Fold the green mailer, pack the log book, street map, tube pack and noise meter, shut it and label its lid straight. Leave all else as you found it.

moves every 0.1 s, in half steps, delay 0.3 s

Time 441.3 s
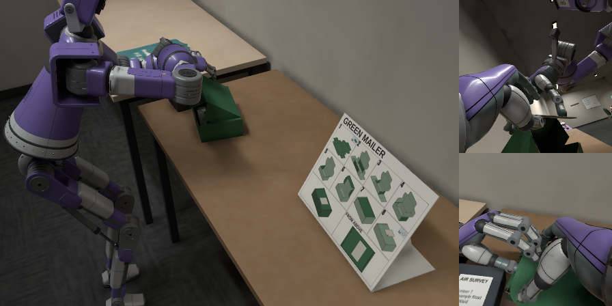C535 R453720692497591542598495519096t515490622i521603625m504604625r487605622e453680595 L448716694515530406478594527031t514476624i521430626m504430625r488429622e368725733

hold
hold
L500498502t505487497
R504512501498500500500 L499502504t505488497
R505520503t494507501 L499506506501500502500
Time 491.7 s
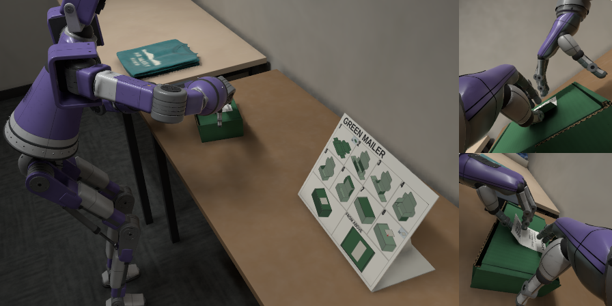C535 R475738651494598520507480598096t515482620i521611621m504611622r487611619e444673556 L461736666564575513426566487012t514467624i521440625m504440625r487439621e353742698

Rt501500499 Lt501500501
Rt501499499
hold
Lt501499500
hold
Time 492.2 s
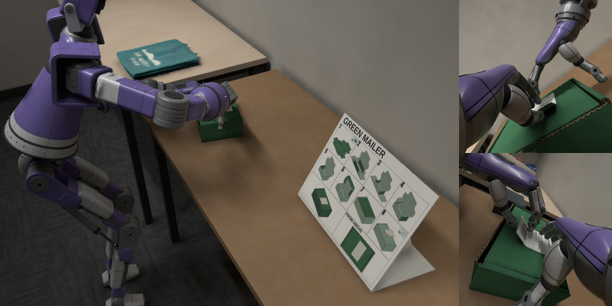C535 R473742654493597524498476597096t514475616i521619616m504619617r487619613e444679558 L460737666561579513423562487012t515467624i521440625m504440625r487439621e356741701

R500506500500500498500
R498512500501502494500
R498518500501502494500 Lt501499499
R498516500
R500512500
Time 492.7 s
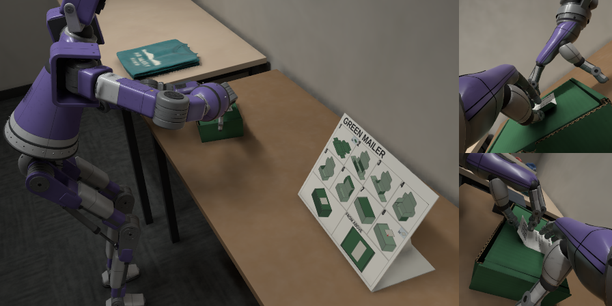C535 R473742654493597524498476597096t515475615i521619616m504619617r487619613e444679558 L460737666561579512423562487011t515467625i521440625m504440625r487439621e356741701

R500510500
R500510500
R500510500
R500508498 Lt501500500
R500510498498500500500
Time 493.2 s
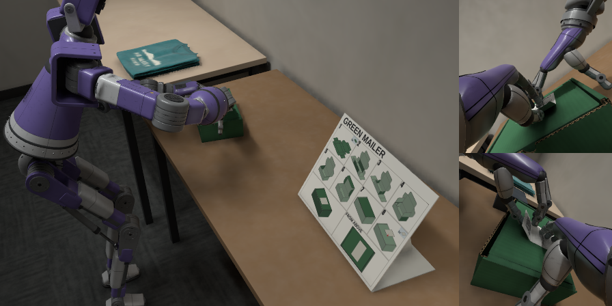C535 R473746653496597524498475597096t515475615i521619616m504619617r487619613e444681558 L460737666561579512423562487011t515466624i521440625m504440625r487439621e356741701

R500510498 Lt501501500
R500512498i500499500
Lt501501501
hold
Ri500498501m499497502
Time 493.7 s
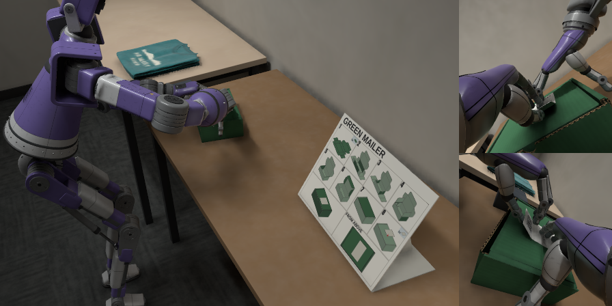C535 R473747653496597525498475597096t515475615i521620616m504621616r487619613e444682558 L460737666561579512423562487011t515467624i521440625m504440625r487439621e356741701

Rm499496502 Lt500499500
Ri500497501m499496503
Rm499495503 L502502500499500506500
L502502500497500512500
L503502503496500516500
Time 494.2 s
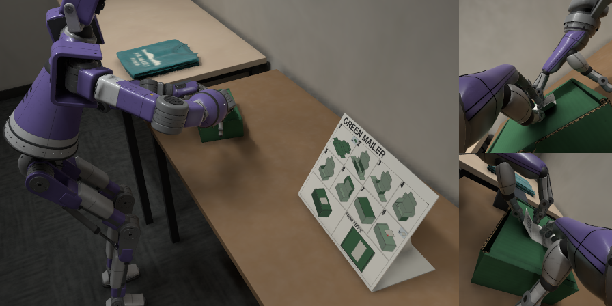C535 R473747653496597526498474597096t515474615i521620615m504622616r487619613e443683558 L460737666561579512423562487012t516467625i521440625m504440625r487439621e356741701

Ri499499501m499494503 L503500503496500516500e527494507
L502500500496500516500e532492512
L500502500498500516500e532492512
Ri500499501m499493503 L498502501498500518500e530494505
L498502501498500518500
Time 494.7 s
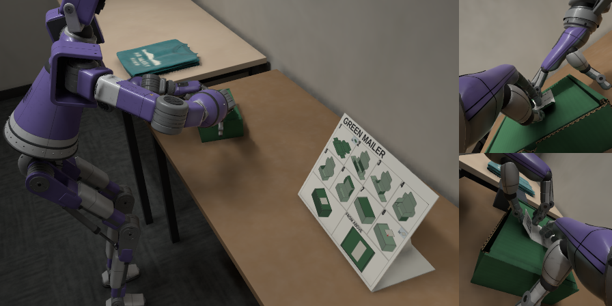C535 R473747653497596526498474596096t515474615i521619616m504621617r487619613e443683558 L460737666552585510416553485011t515467625i521440625m504440625r487439621e360741701

L500500500497500514500
R500510498
Rm499492503
L500500500
hold
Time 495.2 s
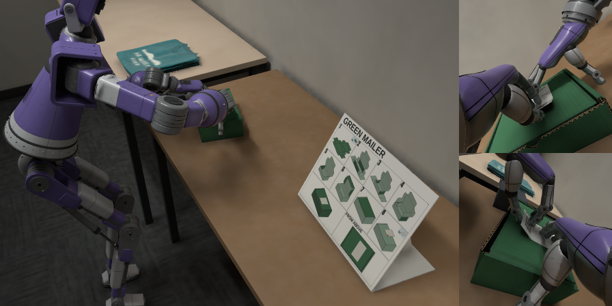C535 R473747653497596526498474596096t515474615i521618617m504621617r487619613e443683558 L459738666540591508410541484011t515467625i521440625m504440625r487439621e367739702

L498500500
Rm499491503 L496500499
L494500499500500498500
L492500498501500496500
L490500498501500496500
Ri501500500m499491503 L488500497501500494500
Rm499490503 L488498499502500492500
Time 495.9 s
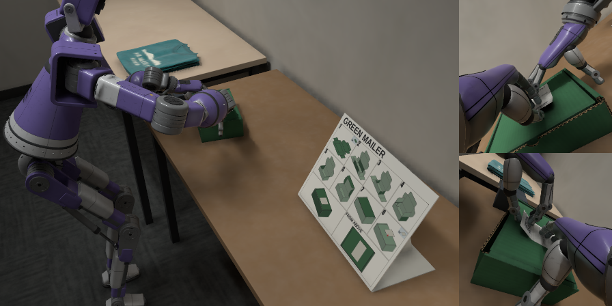C535 R473747653497596526498474596096t515474615i521618617m504621617r487619613e443683558 L458738666540591508410541484011t515467625i521440625m504440625r487439621e367739702

L486496499502500492500
L488496499501500494500
L494498499
Ri500500499
Rm499490503
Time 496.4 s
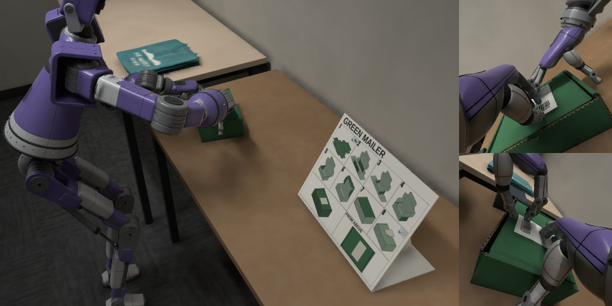C535 R473747653497596526498474596096t515474615i521619616m504620617r487619613e443683558 L455737666545589509413546485011t515467625i521440625m504440625r487439621e362740703

hold
R500504498m499489503 L496494501499500494500t500506500i500494501m500494500r500494500
R500494500i500500501 L485482502502500484500t500511500i500488501m500488500r500489500
R498484500492500500500e509470504 L476474504503502478500t500516500i500484500m500485500r500486500
R496478499488500497500 L474474504502502476500t500517500i500483500m500484500r500484500
R492474500484500496500m500499500 L473478508503500478500t500518500i500483500m500482500r500482500
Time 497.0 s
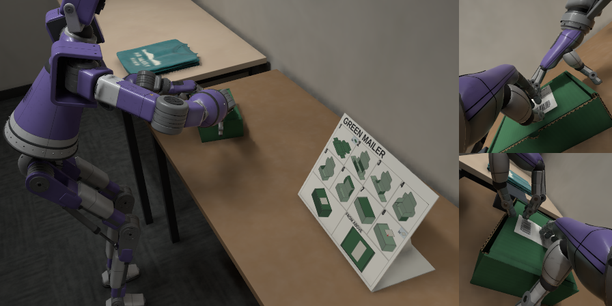C535 R473747654497596526498474596096t515474615i521619615m504620617r487619613e443682558 L454736665547588510414548485012t515467625i521440625m504440625r487439621e361740704

R486474499481500495500m501507498 L472478514503498478500t500518500i500483500m500482500r500482501
R480476497479502493500m501509498 L469478519504498476500t500518500i500483500m500482500r500482500
R472480495477502492500 L466480522504498476500t500518498i500483499m500483500r500484500
R466484496477500492500 L465484524506498477500t500513498i500488499m501487500
R464488495479500493500e508446518 L464486528506498477500r500493500
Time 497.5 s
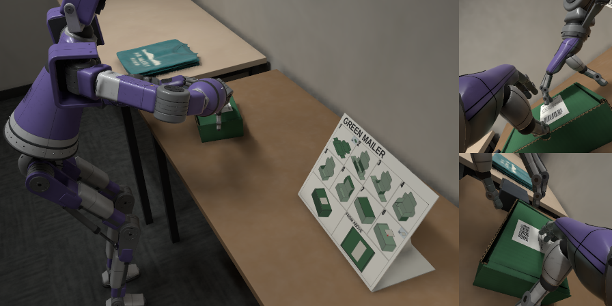C535 R471742653499599516497484599096t515474615i521619616m503612619r487620613e446673559 L448729667564576512426565487066t515493625i521412626m504412626r487412622e350740709

R466494496483500494500 L464488530504500476500r500496500
R470496497486500497500 L463490534504500476500
R478502499492500498500 L463492534504500476500
R486512499496500499500 L462494536505498479500
R492516498 L464496538505498479500
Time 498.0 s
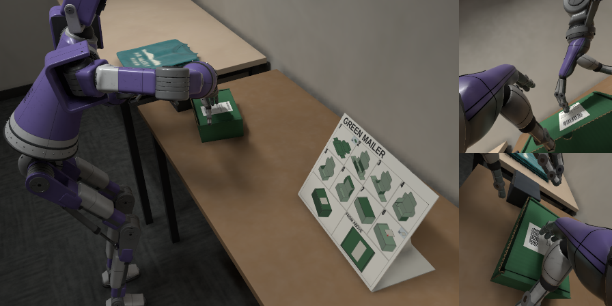C535 R463738651506600497498503600096t515474615i521619616m504619618r487620613e448659562 L439724674579559515442580489096t515512623i521396625m504394626r487394622e336736718

R499516498 L463496542504500476500
R500514498 L471498532502500482500
R500512500
R500510500
R500510500m500501500
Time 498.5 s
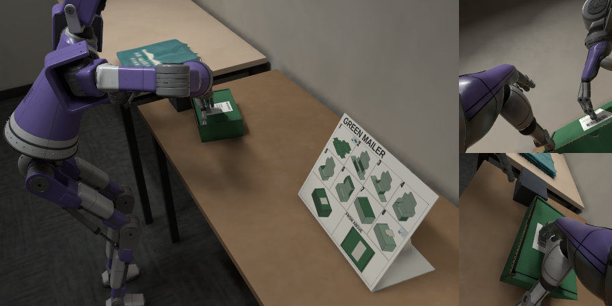C535 R460740650507600493498507600096t515474615i521619616m504619618r487620613e448659564 L430721684590541517460591492096t515512623i521396625m504394626r487393622e324726730

L500500500500500500500
hold
Rm500502500
hold
hold
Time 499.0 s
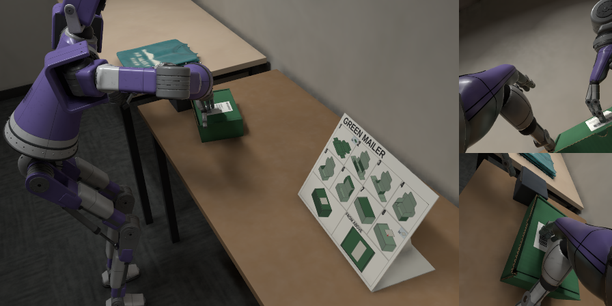C535 R460742650508600495498505600096t515474615i521619616m504618617r487620613e448660563 L428721686591538518463593493096t515512623i521396625m504394626r487393622e323724732

Rm500502500
hold
Rm500502501
hold
Rm500502501
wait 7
Rm500500501
hold
hold
Rm500499501
hold
hold
hold
Rm500498501
hold
hold
hold
Rm500498501
hold
hold
Rm500497501
hold
hold
hold
hold
hold
Rm501497502
hold
Rm501496502
R500498498
R500488498
R500482502
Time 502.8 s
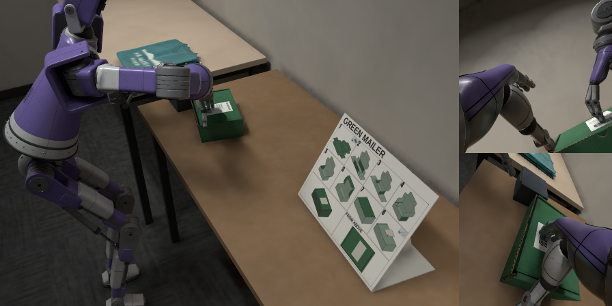C535 R460742651508600495498505600096t515474615i521619616m504620617r487620613e448660563 L428721686591538517463593492096t515512623i521396625m504394626r487393622e323724732

R498482510m500501500
R494492523m499503499e508488525
R494500533
R496508526
R497514512
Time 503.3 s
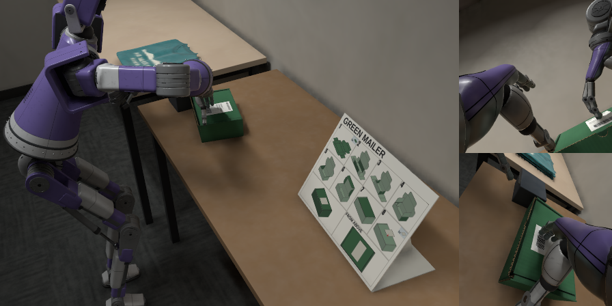C535 R460739652507600494498507600096t515474615i521619616m505617618r487620613e448658564 L428721686591538517463593493096t515512623i521396625m504394626r487393622e323724732

R500516502
R500516502 L500500500
R500512502
R498512500
hold
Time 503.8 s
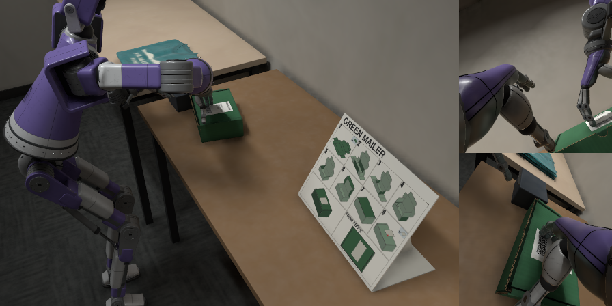C535 R459741656507600493498507600096t515474615i521619616m504619617r487620613e450659569 L428721686591538517463593492096t515512623i521396625m504394626r487393622e323723732

hold
R500500498m501502501
R500488498
R508482502
R519482505m500499500
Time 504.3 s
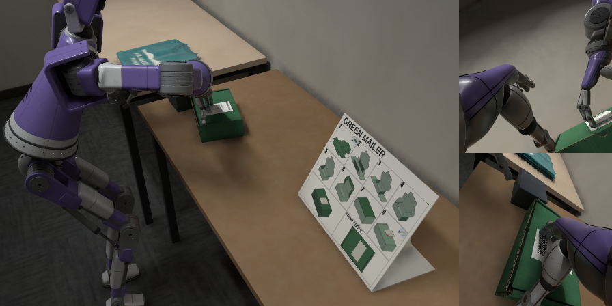C535 R459742656508600495498505600096t515474615i521619616m504619617r487620613e450660569 L428721686591538517463593493096t515512623i521396625m504394626r487393622e323723732

R531486508
R539490510e504496516
R545496509
R547502510
R535512507
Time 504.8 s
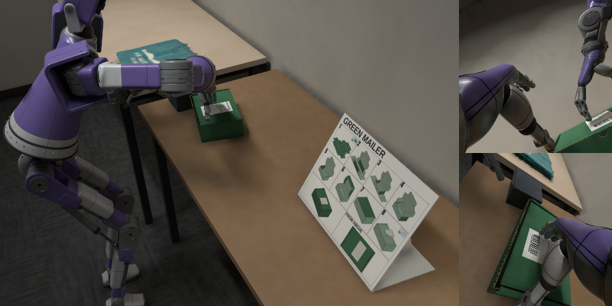C535 R464738657507600493498507600096t515474615i521619616m504619618r487620613e450658569 L428721686591538517463593493096t515512623i521396625m504394626r487393622e323723732

R520516503
R510516500
R502516500
R500512500
R500512498
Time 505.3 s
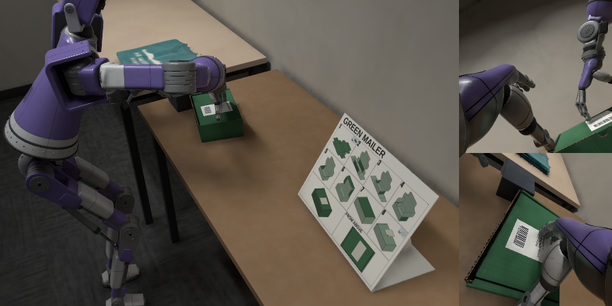C535 R472740659507600493498507600096t515474615i521619616m504619618r487620613e451661573 L428721686591538517463593492096t515512623i521396625m504394626r487393622e323723732

hold
hold
Rm499501501
hold
hold
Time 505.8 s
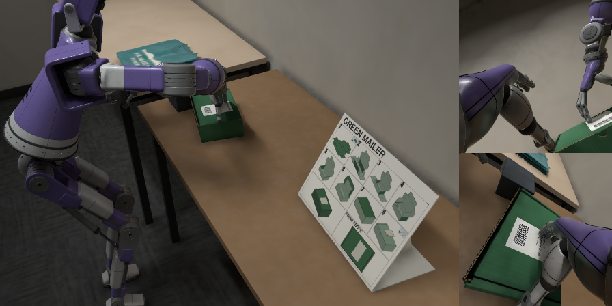C535 R472741659508600495498505600096t515474615i521619616m505619617r487620613e451663573 L428721686591538517463593493096t515512623i521396625m504394626r487393622e323723732

Rm498501501
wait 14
Rm499500500
hold
hold
hold
Rm499500501
hold
hold
Rm499500502
hold
hold
hold
hold
Rm499500501
hold
hold
hold
R500510498
Rm499499500
hold
hold
R500500498
R500490498
R502484490
R502482482
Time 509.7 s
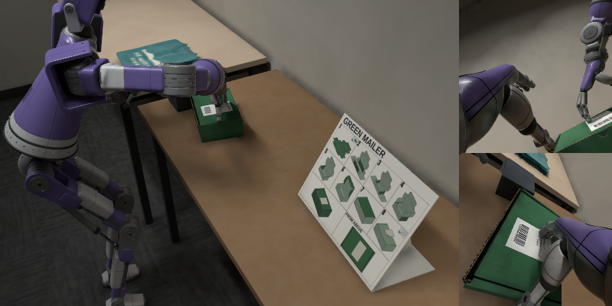C535 R472741659508600496498505600096t515474615i521619616m504620617r487620613e451663573 L428721686591538517463593493096t515512623i521396625m504394626r487393622e323723732

R505488470m501501500e492488475
R507494463e490492473
R509500457
R507504456
R504512468
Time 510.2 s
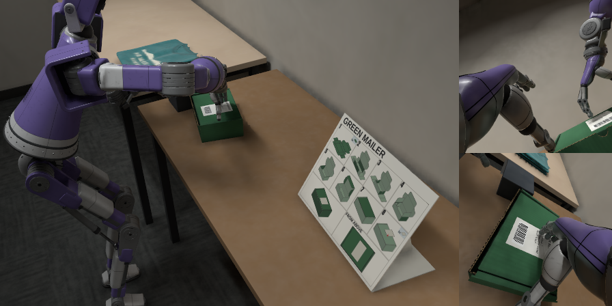C535 R473738655507600494498507600096t515474615i521619616m503619618r487620613e450661570 L428721686591538517463593492096t515512623i521396625m504394626r487393622e323723732

R504514484
R503516495
R500516500
R498512500
R498512500
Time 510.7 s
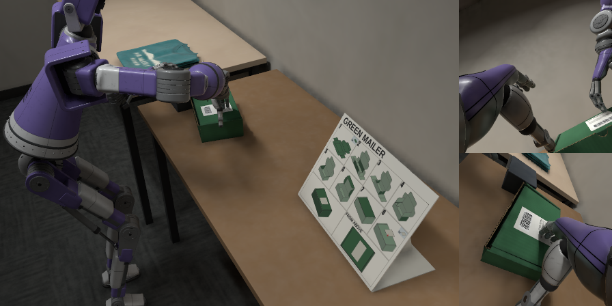C535 R475740647507600494498507600096t515474615i521619616m504619618r487620613e448662563 L428721686591538517463593493096t515512623i521396625m504394626r487393622e323723732

R500512500
R500508500
R500500500
R498490500
R490484498
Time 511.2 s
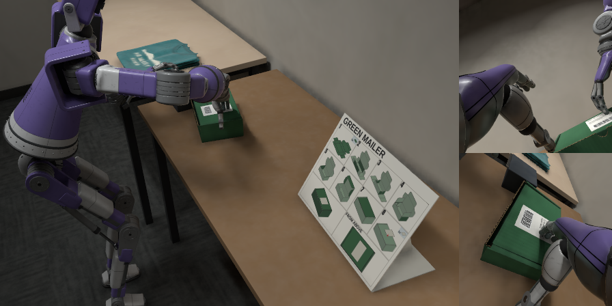C535 R475741647508600495498505600096t515474615i521619616m504619617r487620613e448663562 L428721686591538517463593493096t515512623i521396625m504394626r487393622e323723732

R478482497
R467488494e495480488
R461494492e493484486
R455502491e491488485
R457504491
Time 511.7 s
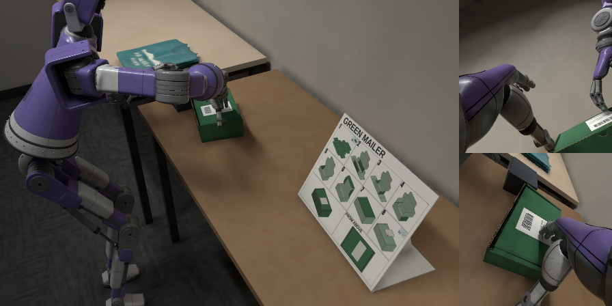C535 R473739646507600494498507600096t515474615i521619616m504620617r487620613e447662561 L428721686591538517463593492096t515512623i521396625m504394626r487393622e323723732

R467512494
R480520497
R494516501
R498516500
R500512498
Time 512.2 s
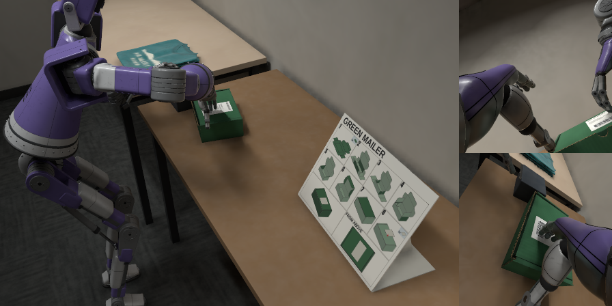C535 R462739644507599493498507600096t515474615i521619616m504620617r487620613e445659558 L428721686591538517463593493096t515512623i521396625m504394626r487393622e323722732

R500510498
hold
R500510500m500499501
hold
hold
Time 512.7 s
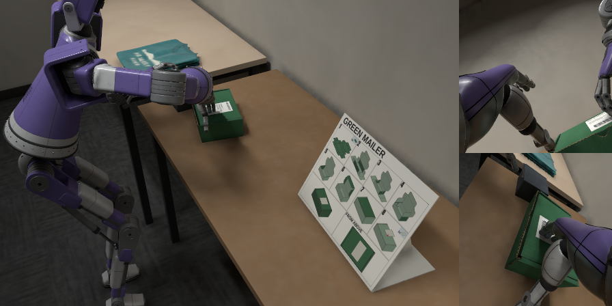C535 R461742644508600495498505600096t515474615i521619616m504620617r487620613e445660558 L428721686591538517463593493096t515512623i521396625m504394626r487393622e323722731

R500508498
hold
hold
hold
Rm499499502
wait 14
Rm500499502
hold
hold
hold
hold
hold
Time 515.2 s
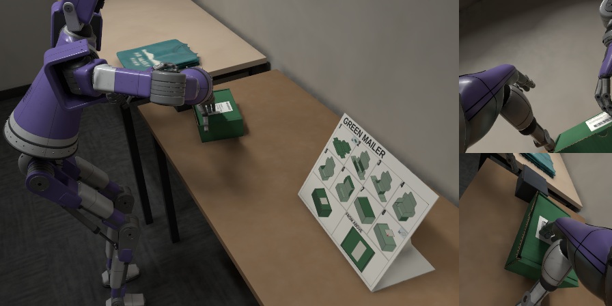C535 R461742644508600496498504600096t515474615i521619616m504620617r487620613e445661557 L428721686591538517463593493096t515512623i521396625m504394626r487393622e323722731

hold
Rm499499501
hold
hold
hold
hold
hold
Rm500499501
hold
hold
hold
Rm499498501
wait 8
Rm500498501
hold
R500500498
R500488498m500498502
R502466490498502501500
R506444477503504503500
R509438463507506504500m500501499
R511442457507506504500
R513448454507506504500e463490450
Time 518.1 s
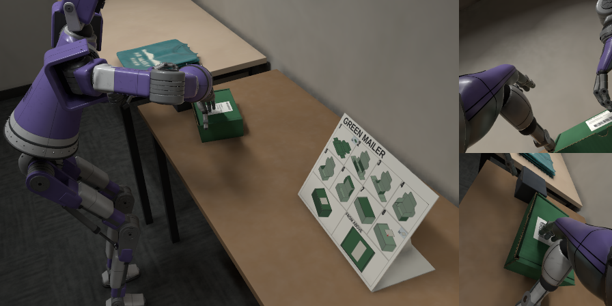C535 R462737643507600495499505600096t515474615i521619616m504618618r487620613e445659556 L428721686591538517463593492096t515512623i521396625m504394626r487393622e323722732

R517452449507506506500e461494451
R518456443507506506500e459502451
R520458437507506504500e456506454
R521466433505506503500
R526468428507506504500
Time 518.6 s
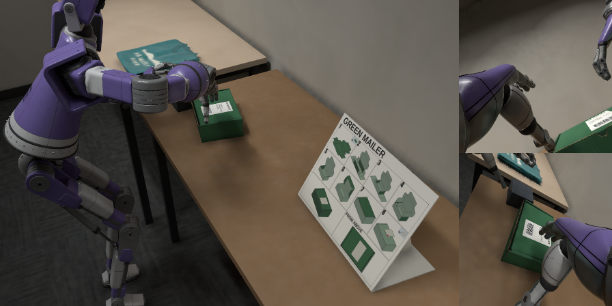C535 R465723631503600501504498600096t515474615i521619616m504619617r487620613e435657543 L428721686591538517463593492096t515512623i521396625m504394626r487393622e323723732

R518482445
R509492473
hold
hold
hold
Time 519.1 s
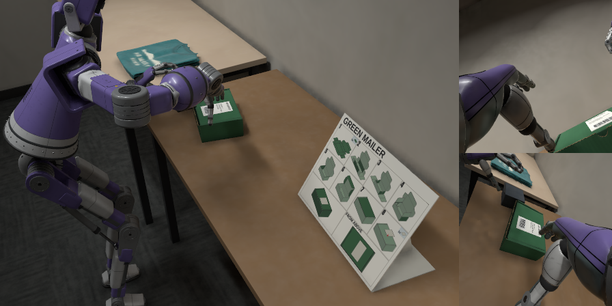C535 R470715615501600507508493599096t515474615i521619616m504619617r487620613e424659532 L428721686591538517463593493096t515512623i521396625m504394626r487393622e323723732

hold
hold
hold
hold
hold
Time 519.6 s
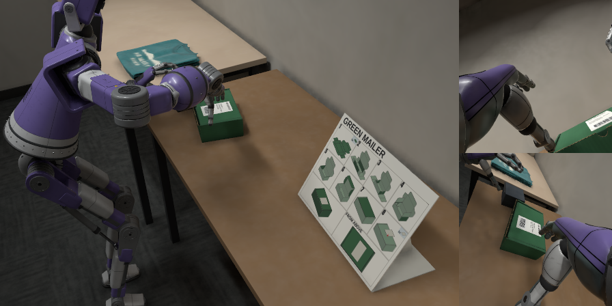C535 R470715615501600507508493599096t515474615i521619616m504619617r487620613e424659532 L428721686591538517463593492096t515512623i521396625m504394626r487393622e323723732

hold
hold
hold
hold
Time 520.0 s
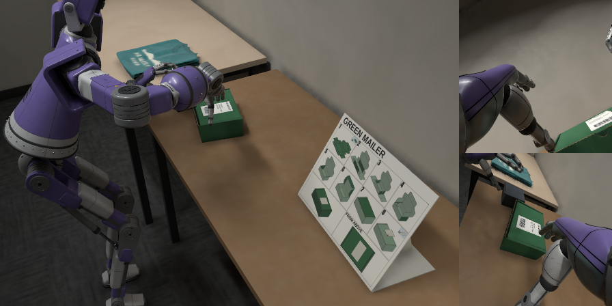C535 R470715615501600507508493599096t515474615i521619616m504619617r487620613e424659532 L428721686591538517463593492096t515512623i521396625m504394626r487393622e323723732

hold
hold
hold
hold
hold
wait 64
done
